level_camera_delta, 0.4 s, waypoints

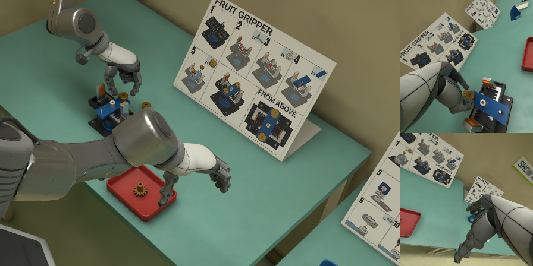R 55 876 724, 0 100 0, 89 0 46, 104, tips 9 -10 133, 25 112 135, 7 113 135, -11 113 131. L -117 1022 1168, 0 100 -2, -99 0 -15, 17, tips 15 -27 134, 17 -74 135, 7 -47 80, -11 -44 71. Base. Camera 1132, 6 70 71, 100 -9 0

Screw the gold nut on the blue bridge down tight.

R501501499500500500500 L498503500502404501499t500501500i499500500m500500499r500500500 B500500500
